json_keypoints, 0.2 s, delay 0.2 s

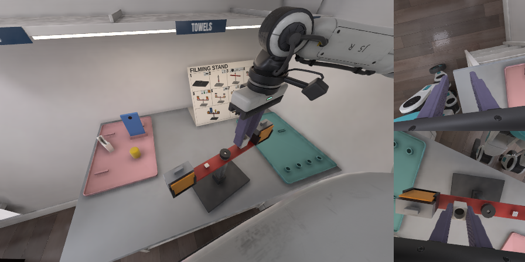R 324 -270 1063, 1 0 -100, -14 99 0, 27. L 300 340 1057, 0 0 -100, 98 -19 0, 45. Base. Head -25 45. Camera 144 -34 1359, 64 -30 -71, -42 -91 0
{"right": {"points": [323.5, -269.8, 1182.9, 327.4, -293.2, 1062.9, 320.9, -246.2, 1062.9]}, "left": {"points": [299.7, 340.6, 1176.6, 331.9, 334.3, 1056.7, 267.6, 346.4, 1056.6]}, "base": [0.0, 0.0, 0.000], "head": [-0.435, 0.786]}

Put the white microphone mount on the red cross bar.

{"right": {"points": [321.8, -269.0, 1181.4, 323.9, -279.0, 1061.4, 321.1, -259.0, 1061.4]}, "left": {"points": [299.6, 340.8, 1176.6, 331.8, 334.5, 1056.7, 267.5, 346.7, 1056.6]}}
